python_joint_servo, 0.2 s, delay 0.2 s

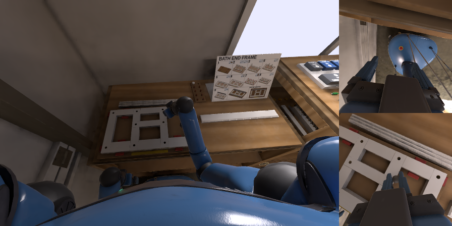R joints -21 10 125 8 -103 -12, 504 -21 908, 43 31 -85, 60 -80 1, 20. L joints 3 -44 141 0 -97 -3, 174 220 744, 0 0 -100, 0 -100 0, 94. Torso joints 588. Base. Head -4 56. Camera 101 -5 1502, 56 -4 -83, -7 -100 0
right.servo_j([-0.363, 0.172, 2.176, 0.145, -1.798, -0.210])
right.gripper.move(0.020)
left.servo_j([0.047, -0.769, 2.461, 0.001, -1.691, -0.044])
left.gripper.move(0.094)
torso.move(0.588)
base.move(0.000, 0.000, 0.000)
head.move(-0.073, 0.978)

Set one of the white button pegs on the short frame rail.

right.servo_j([-0.416, 0.125, 2.199, 0.192, -1.790, -0.282])
right.gripper.move(0.000)
